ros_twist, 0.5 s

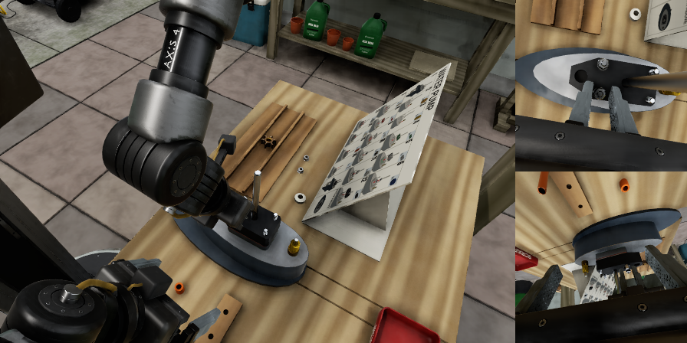R 466 -7 993, 17 56 -81, -96 29 0, 110. L 473 172 950, 11 42 -90, 97 -25 1, 22. Base. Camera 602 -128 1468, -18 61 -77, 94 34 5

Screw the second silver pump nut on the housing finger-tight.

right_twist: {linear: {x: 0.000, y: 0.000, z: 0.000}, angular: {x: 0.00, y: 0.00, z: 0.00}}
right_gripper: {position: 0.110}
left_twist: {linear: {x: 0.000, y: 0.000, z: 0.000}, angular: {x: -0.01, y: 0.01, z: 0.08}}
left_gripper: {position: 0.022}
cmd_vel: {linear: {x: 0.000, y: 0.000}, angular: {z: 0.000}}
